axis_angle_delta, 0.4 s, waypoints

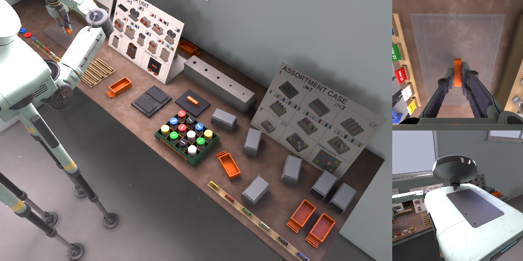R 553 472 62, 0 0 -100, 100 2 0, 16. Base. Camera 11 -953 1143, 41 38 -83, 68 -74 0

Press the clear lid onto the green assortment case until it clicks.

position: 0.0 0.0 8.5; rotation: 1.00 -0.06 0.04 0.1; gripper: 0.9
base: 0.0 0.0 0.0
